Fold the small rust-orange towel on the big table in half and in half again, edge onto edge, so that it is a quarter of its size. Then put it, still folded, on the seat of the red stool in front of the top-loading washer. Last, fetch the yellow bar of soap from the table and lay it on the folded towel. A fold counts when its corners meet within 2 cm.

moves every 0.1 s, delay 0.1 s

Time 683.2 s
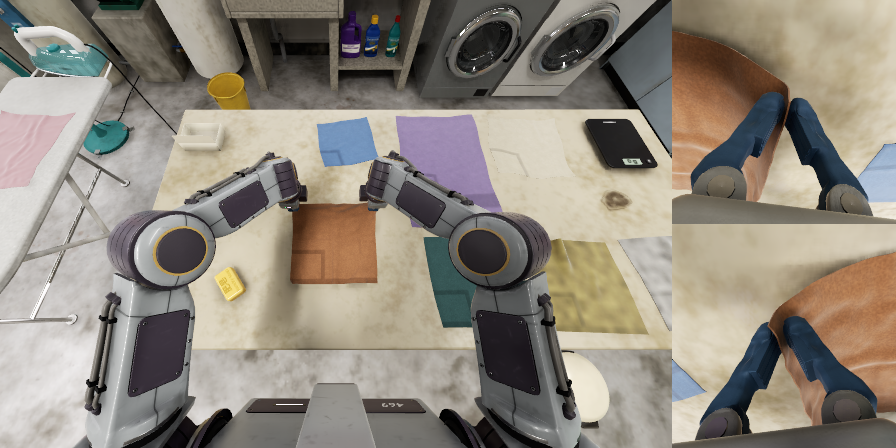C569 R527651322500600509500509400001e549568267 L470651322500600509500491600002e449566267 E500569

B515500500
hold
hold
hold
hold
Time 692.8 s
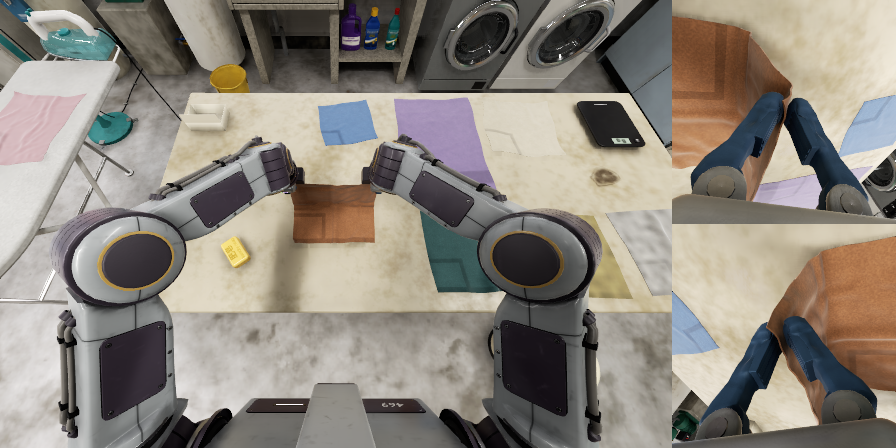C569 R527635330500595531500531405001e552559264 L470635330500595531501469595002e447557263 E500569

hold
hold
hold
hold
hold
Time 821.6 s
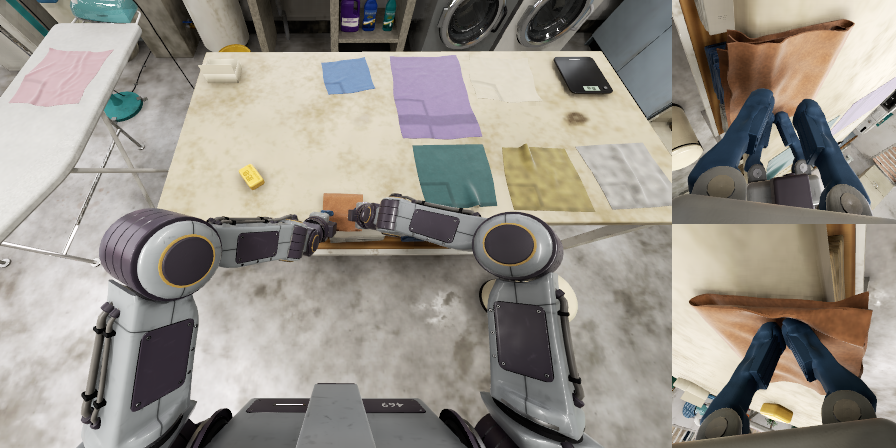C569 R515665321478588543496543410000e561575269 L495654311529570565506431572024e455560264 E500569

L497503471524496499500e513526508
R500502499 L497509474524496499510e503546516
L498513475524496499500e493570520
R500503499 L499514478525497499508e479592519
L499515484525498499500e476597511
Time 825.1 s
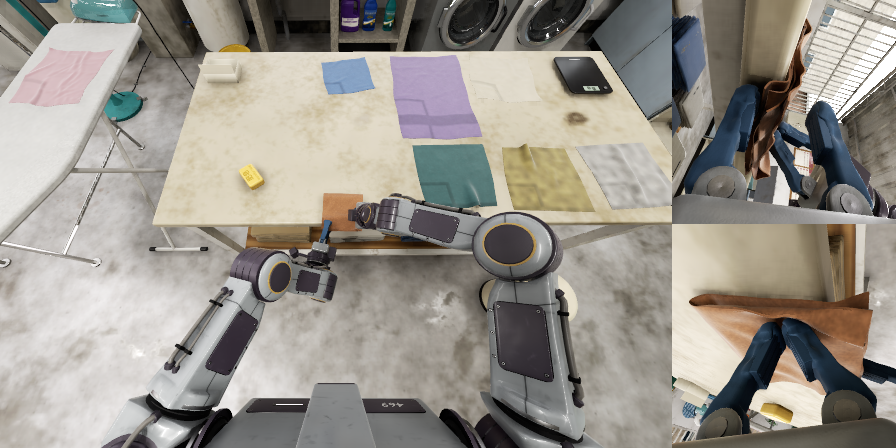C569 R515665321478588543496543410000e561575269 L494666313524506597500400506034e468602265 E500569

L500497496
L500495496
L500494496
L500493497
L500495497
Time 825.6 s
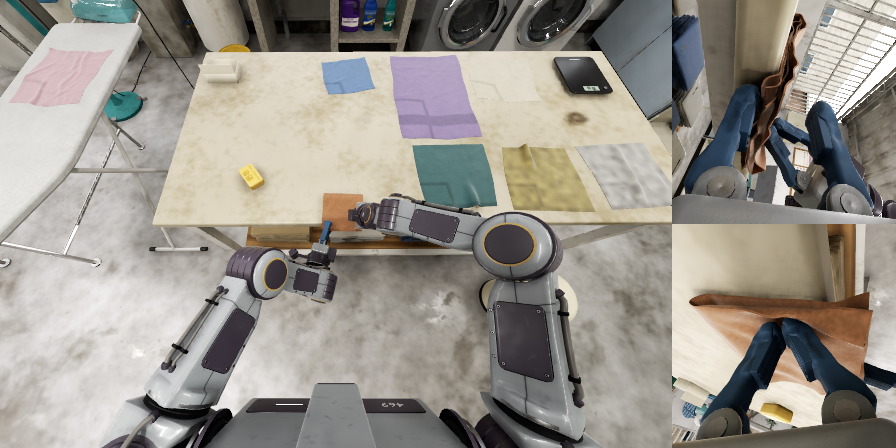C569 R515665321478588543496543410000e561575269 L494664311524507597500400507034e465601266 E500569

hold
hold
hold
L500501501
L500501502
L500501504
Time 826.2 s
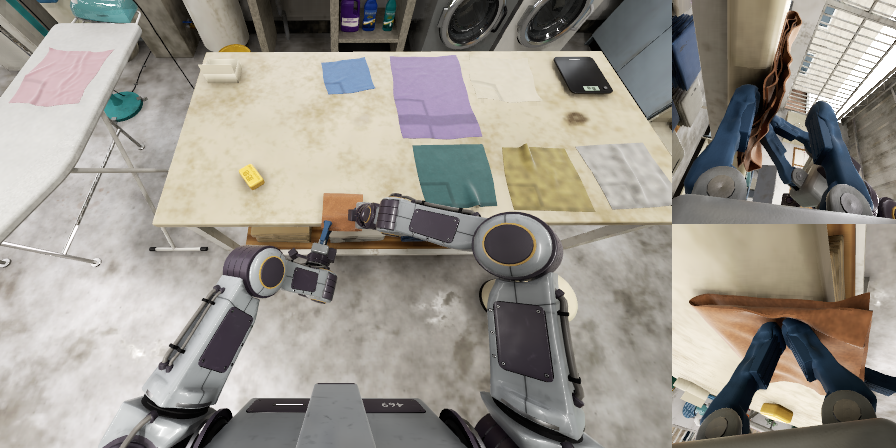C569 R515665321478588543496543410000e561575269 L494663312524506597500400506034e465601266 E500569

L500501505500500500493
hold
L500502502500500500487
L500504500
L500505499500500500491
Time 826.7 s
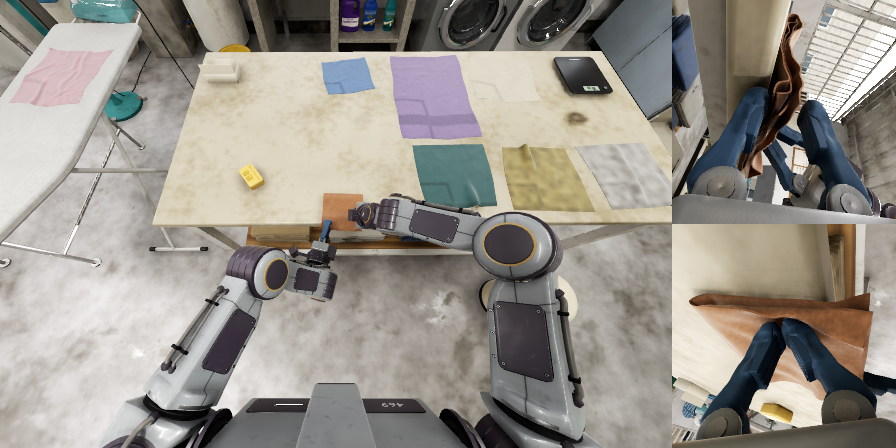C569 R515665321478588543496543410000e561575269 L494664313524506597500400506019e467601266 E500569

L500506499
L500505499
L500504500
L500503499
hold
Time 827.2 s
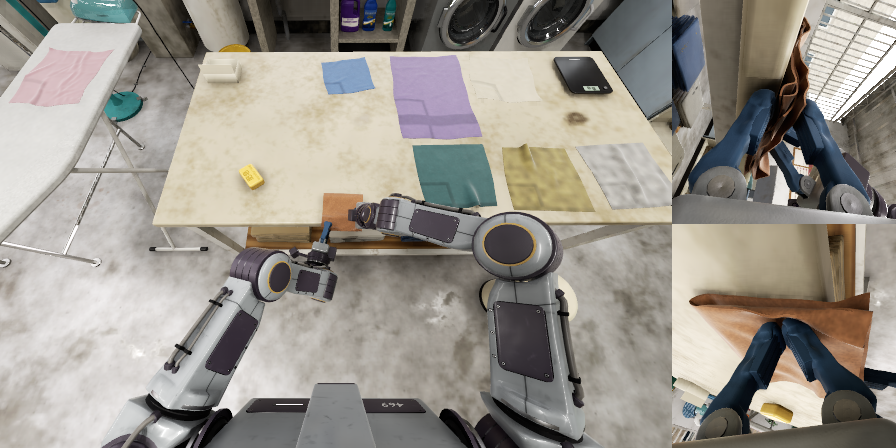C569 R515665321478588543496543410000e561575269 L495666313524506597500400506013e468602265 E500569

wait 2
L500501499
L500501498
L500501497
L500500497499500500494
L500501497499500500494
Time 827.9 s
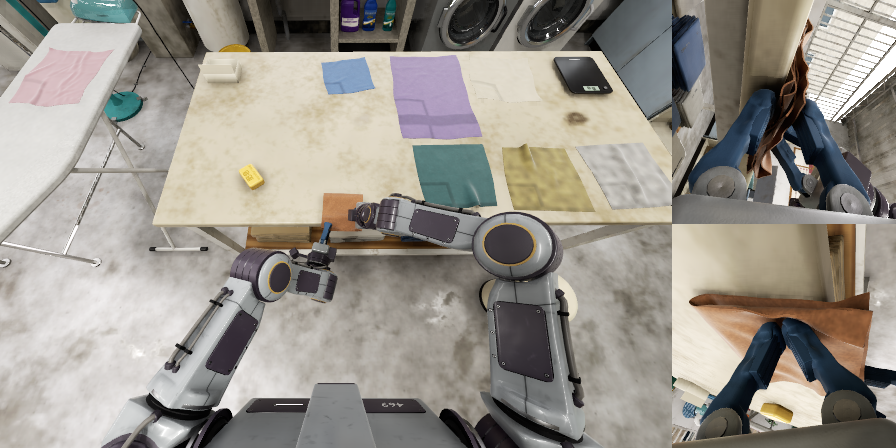C569 R515665321478588543496543410000e561575269 L494666312524506597500400506013e467603265 E500569

L500502498500500500487
hold
hold
hold
hold
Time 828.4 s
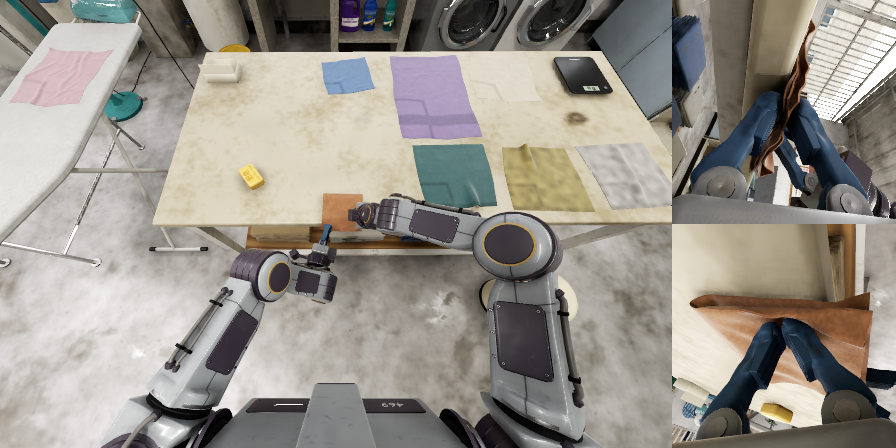C569 R515665321478588543496543410000e561575269 L494667312524506597500400506004e467603265 E500569

hold
hold
hold
hold
hold
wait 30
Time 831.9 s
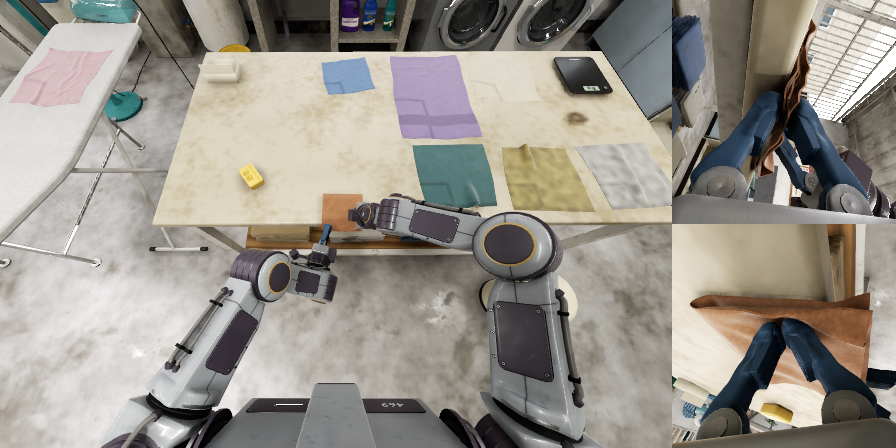C569 R515665321478588543496543410000e561575269 L494667312524506597500400506004e467603265 E500569

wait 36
R500489494504499500514
R500478489508499500509
R500472481514498500500 L500500499
R500474476518498500513
R500480472521497500500
R499484470523497500518
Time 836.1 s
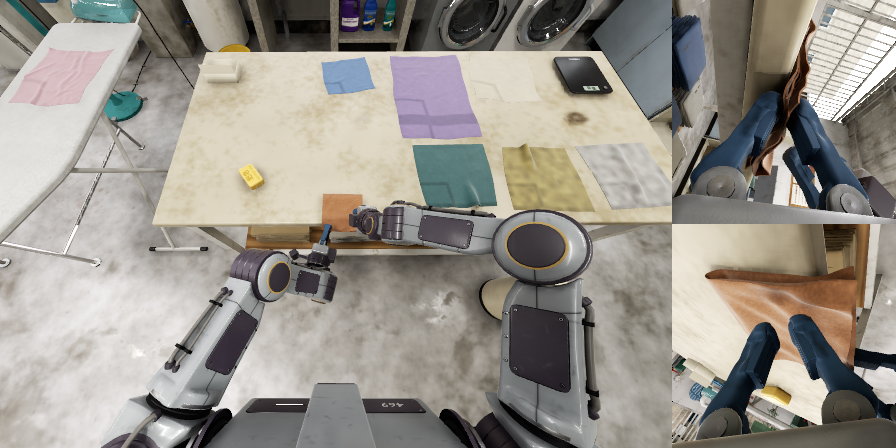C569 R516657315477580555498556417008e565567267 L494667312524506597500400506004e467603265 E500569

R500490471524498500500
R500497472524499500523e493509504
R501504475524499500500e488521508
R501510477524500500516e483530510
R502514479524500500500
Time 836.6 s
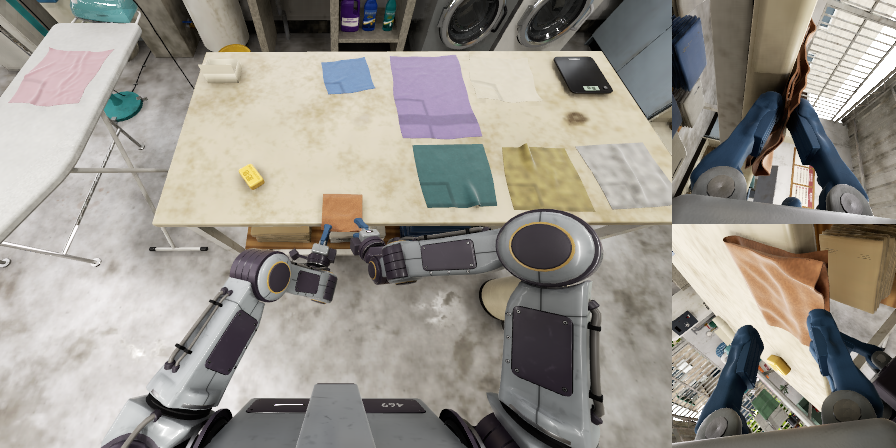C569 R516655303476556579500582443040e562570268 L494666312524506597500400507004e467603265 E500569

R502515481524500500508
R502517487524500500500
R501517494524500500500
R500517502523500500500
R499516506521500500500
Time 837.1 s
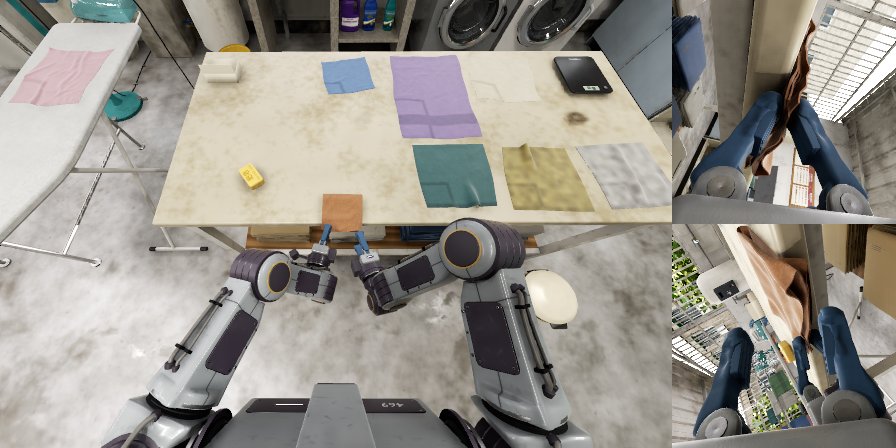C569 R517661299476530592500595469048e548586270 L494667312524506597500400507004e467603265 E500569

R499514508519500500500
R499512508515500500500
R500508509510500500500
R499504510
R499502513
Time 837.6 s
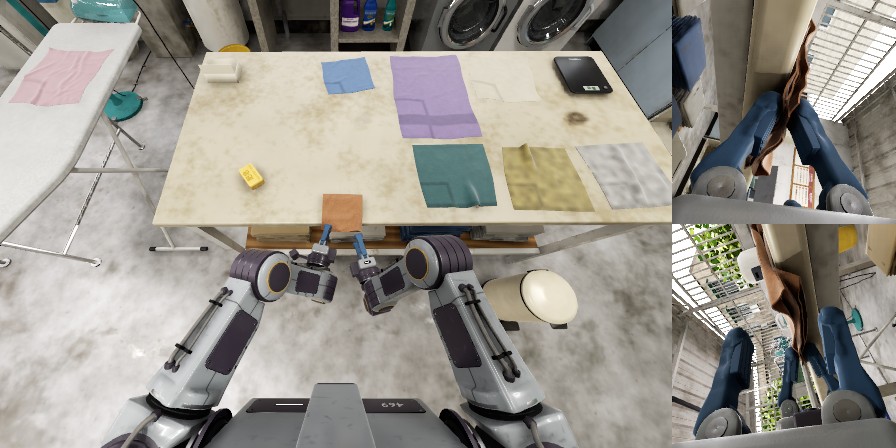C569 R516666302475508597500600492048e542597269 L494667312524506597500400507004e467603265 E500569

R498500515
R498500516
R498500517
R499500516
R499500515
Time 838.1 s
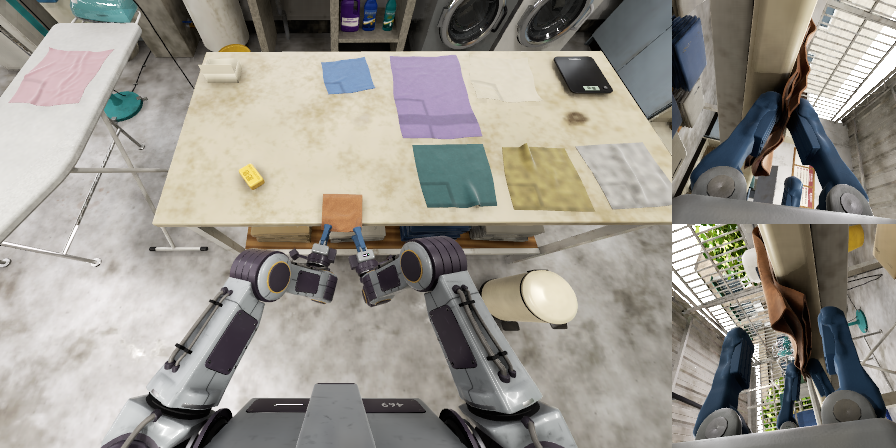C569 R515666309475507597500600493048e540596268 L494667312524506597500400506004e467603265 E500569

R499500512
R499500510
R499500506
hold
hold
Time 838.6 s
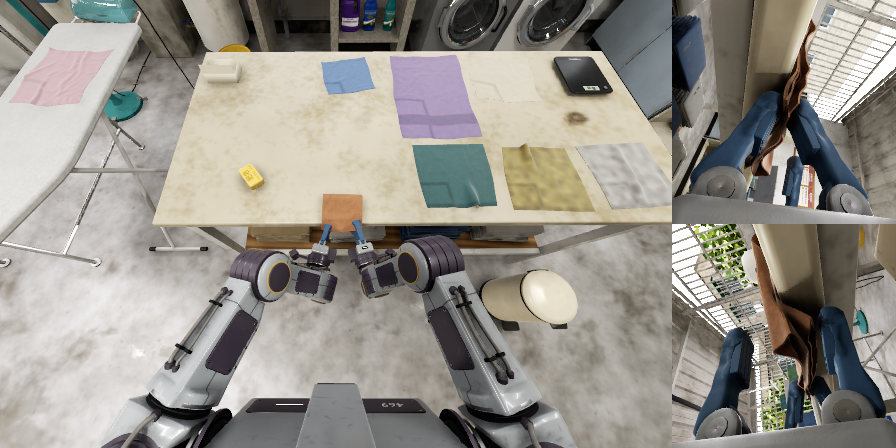C569 R515666313475507597500600492048e539596268 L494667312524506597500400506004e467603265 E500569

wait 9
R500499501
R500497502500500500494
R500496502
R500496501500500500488
R500497499
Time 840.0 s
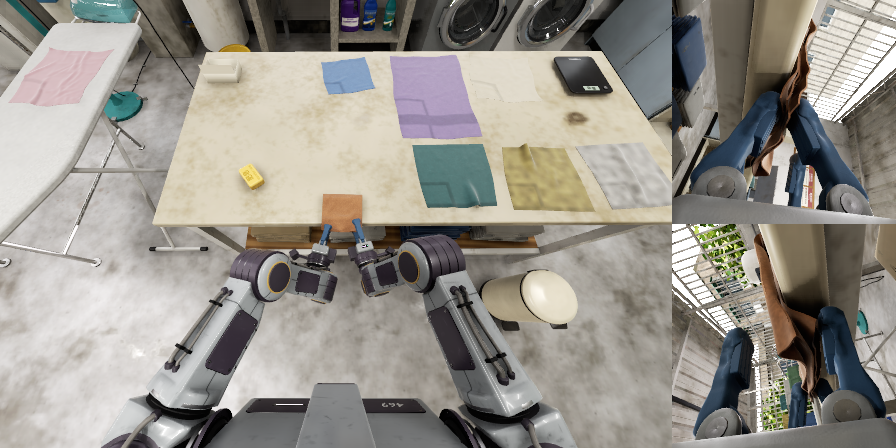C569 R515665313475508597500600492040e539595268 L494667312524506597500400506004e467603265 E500569

R500498498
hold
hold
hold
R500500500500500500493
R500500499
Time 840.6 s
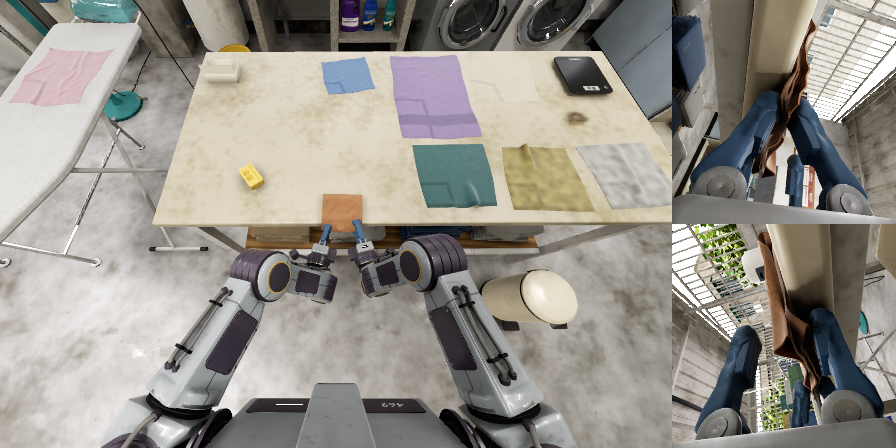C569 R515665313475508597500600492036e539594269 L494667312524506597500400506004e467603265 E500569

hold
hold
R500500499500500500493
R500501499
R500502499500500500491
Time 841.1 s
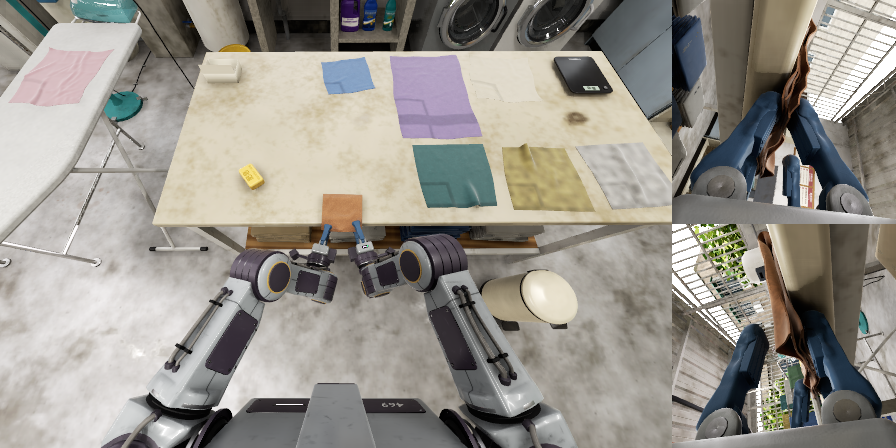C569 R515665312475508597500600492022e540594269 L494667312524506597500400506004e467603265 E500569

R500503499
R500504499500500500483
R500504499
R500504500
R500502500
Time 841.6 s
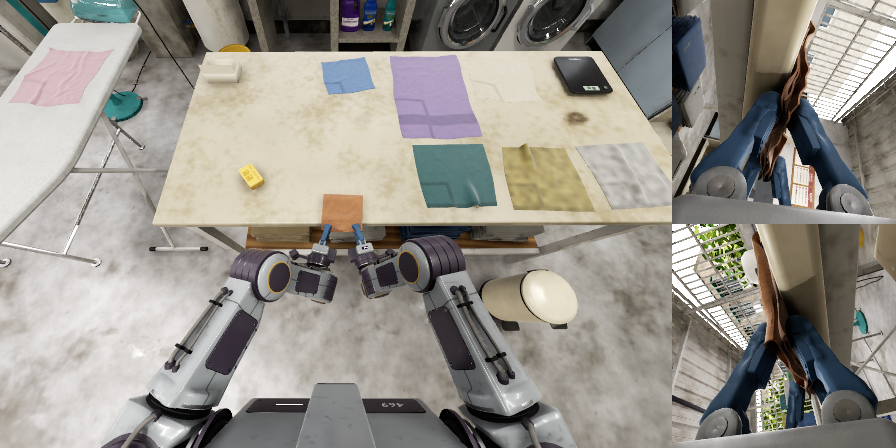C569 R515666312475508597500600492004e539596268 L494667312524506597500400507004e467603265 E500569

hold
hold
hold
hold
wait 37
R499494501497500500500 L500494501496500500500
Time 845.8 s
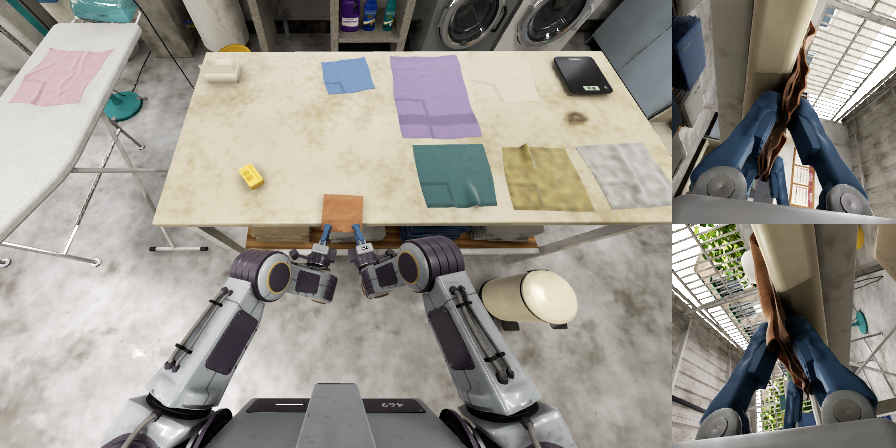C569 R515666312475508597500600492003e539596268 L494667312524506597500400507004e467603265 E500569

R499488502492500500500 L500487503491500500500
R500479505487500500500 L500478506486500500500e499452506
R500473507483500500500 L500472509482499500500e502437504
R500468510479500500500 L500468510478499500500e501423498
R499466511477500500500 L500466511476499500500e496418492
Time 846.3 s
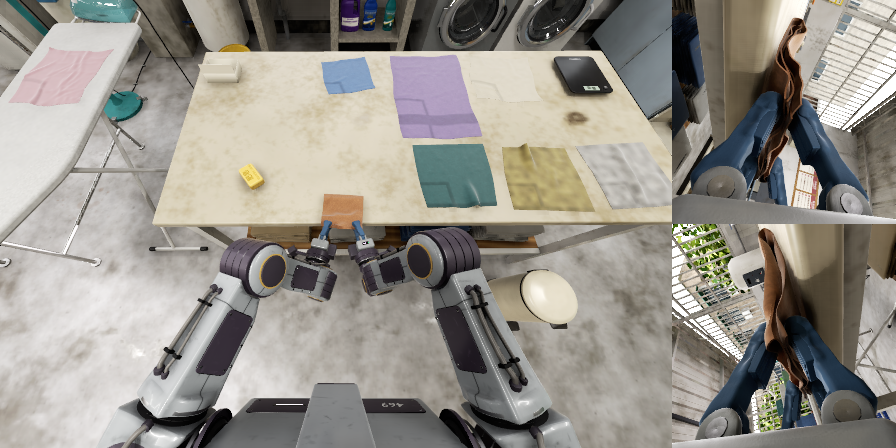C569 R515658314476524594500597475003e542581269 L494658314524524594500403525004e467585267 E500569

R500464512475500500500e516433486 L500464511474500500500e485421489
R499463511475500500500 L500462510474500500500e471429487
R499460509475500500500 L501460508474501500500e466437485
R500459507476500500500 L502458506476502499500
R500460505478499500500 L502459505478502499500
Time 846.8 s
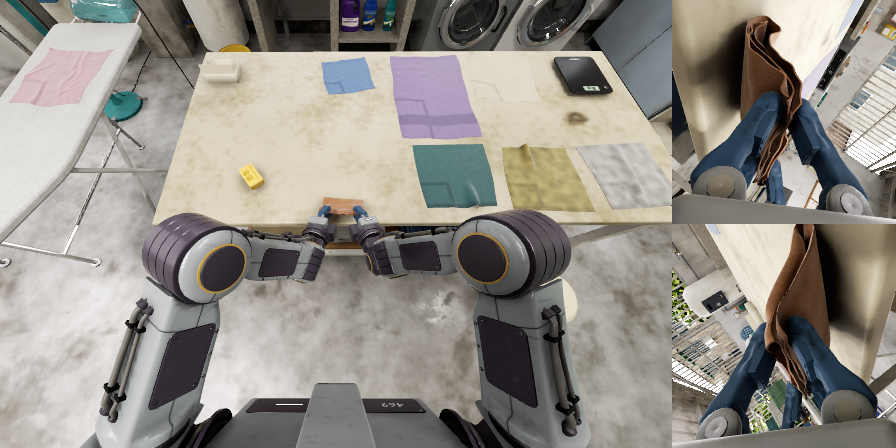C569 R515645318476552582500585447003e550556262 L494645318522552582499416554004e458557262 E500569

R500463504480499500500 L502462504480501499500
R500468503483499500500 L501467503483501500500
R500473503487500500500 L500473503486500500500
R500483502491500500500 L500483502491500500500
L500491501
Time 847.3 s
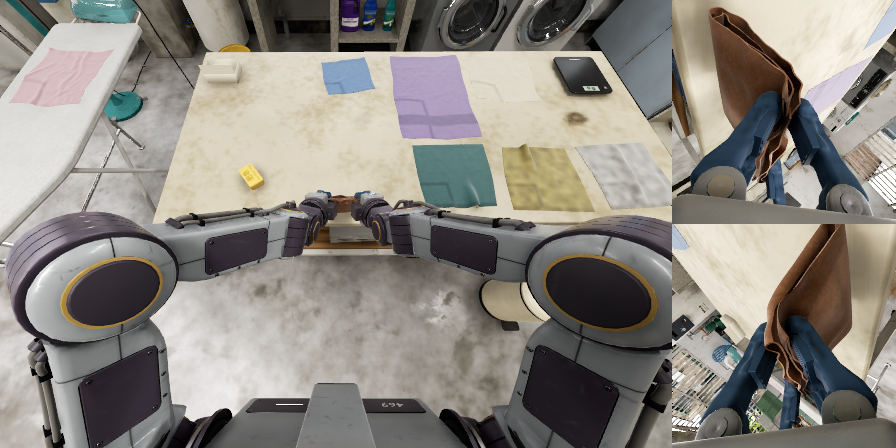C569 R515631319476571566500568427003e555545255 L495631319524571566500432574004e451547256 E500569

hold
L500499500
hold
hold
hold
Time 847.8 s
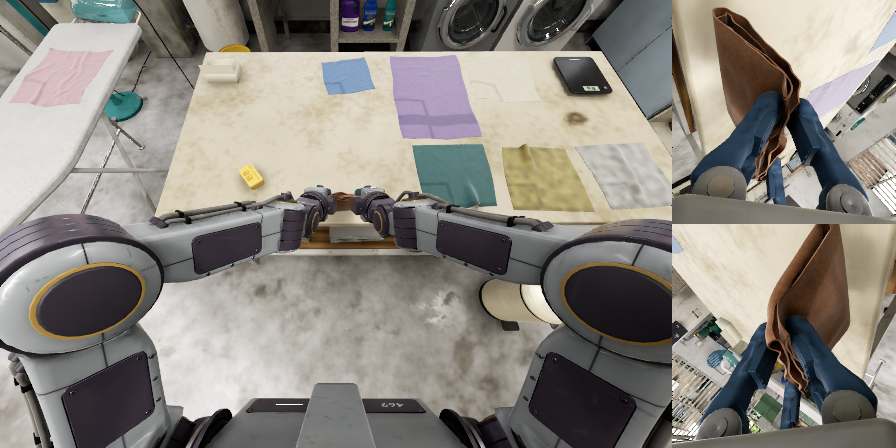C569 R515630319476572565500567426003e555544254 L495630319524572565500433575004e450546256 E500569

hold
R500500501 L500500501
hold
hold
hold
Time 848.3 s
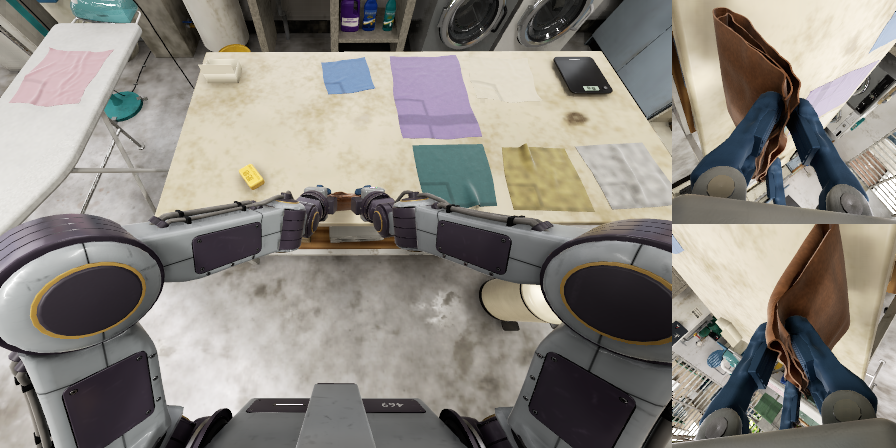C569 R515630319476572565500567426003e555544254 L495630320524572565500433575004e450546256 E500569

hold
hold
hold
hold
hold
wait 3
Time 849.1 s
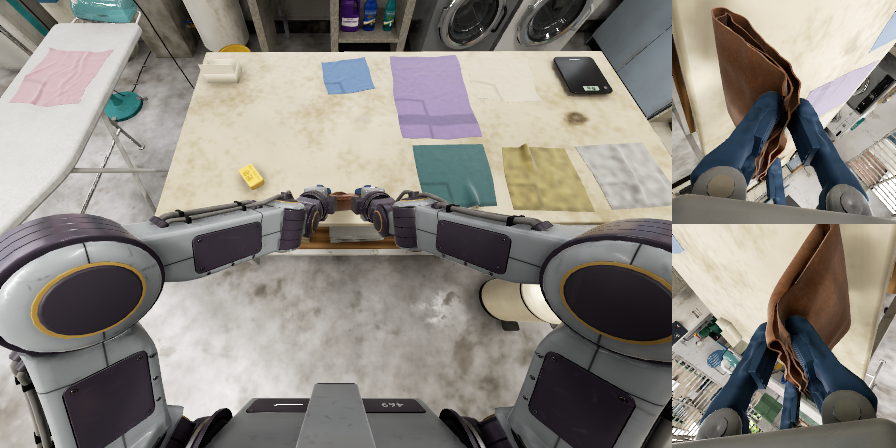C569 R515630319476572565500567426003e555544254 L495630320524572565500433575004e450546256 E500569

hold
hold
hold
hold
hold
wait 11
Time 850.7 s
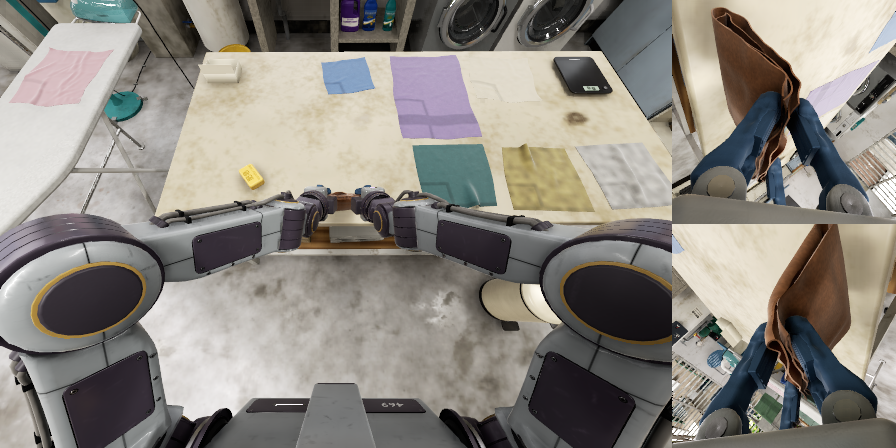C569 R515630319476572565500567426003e555544254 L495630320524572565500433575004e450546256 E500569

hold
hold
hold
hold
hold
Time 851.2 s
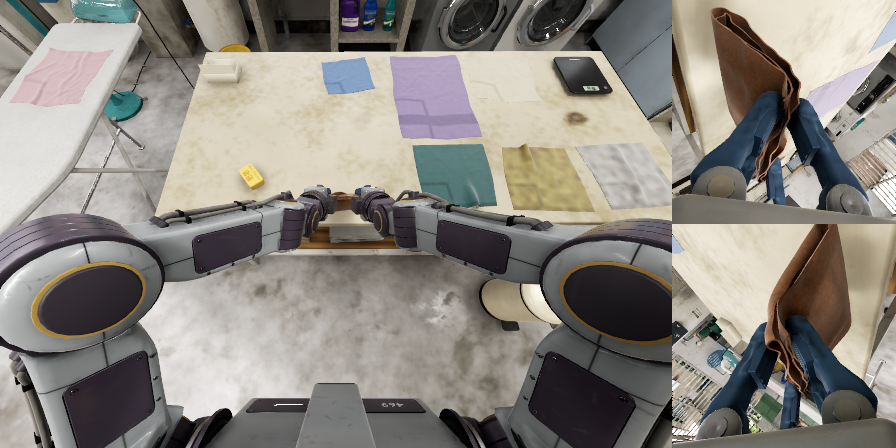C569 R515630319476572565500567426003e555544254 L495630320524572565500433575004e450546256 E500569

hold
hold
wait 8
R498500490 L499499491
R497499479499500500500 L497498480499500500500
R496497466498500500500 L496497466498500500500
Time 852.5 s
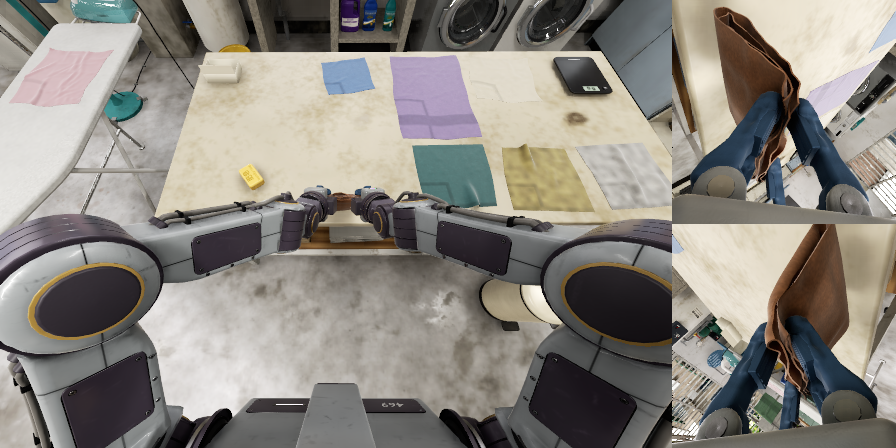C569 R514630316475572565500567426003e555543253 L494630316524573565500434575004e450545255 E500569

R495496457497501500500 L495497457497501500500
R495496452497501499500 L494496452497501500500
R494496450497501499500 L494496450497501500500e493482481
R494496451497500499500 L494496451497500500500e494484480
R494496454497500500500 L495496454497500500500e496485481
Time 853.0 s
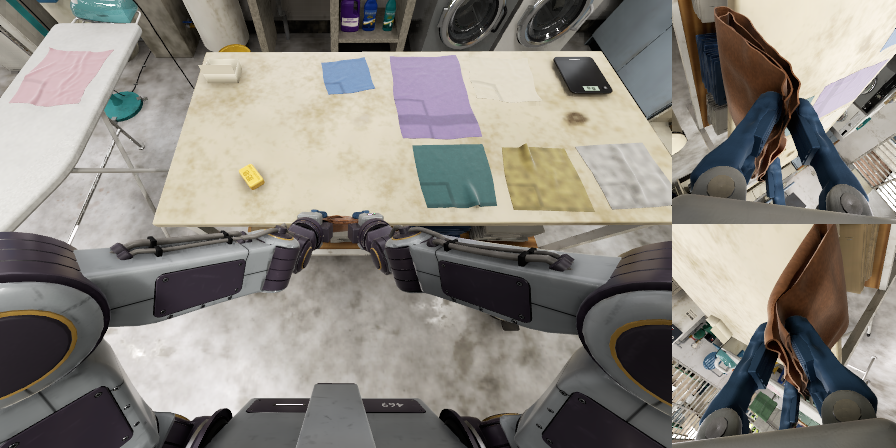C569 R512628298476574562500564423003e552536245 L492628299525574562500436577004e448538247 E500569

R495496460497500500500 L495497460497500500500
R496497467497500500500 L496498467
R498499479 L497499479498500500500
R499500489
hold
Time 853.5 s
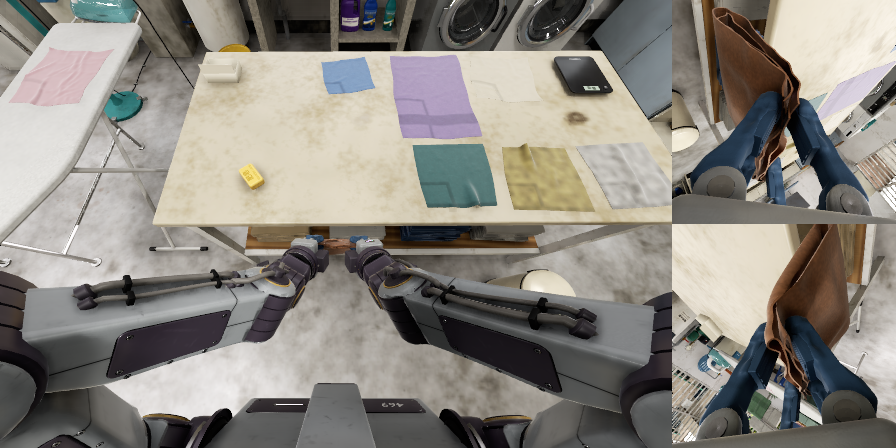C569 R511627286476576560500562421003e550532239 L490627286525576560500438579004e447533242 E500569

hold
hold
hold
hold
B499503497
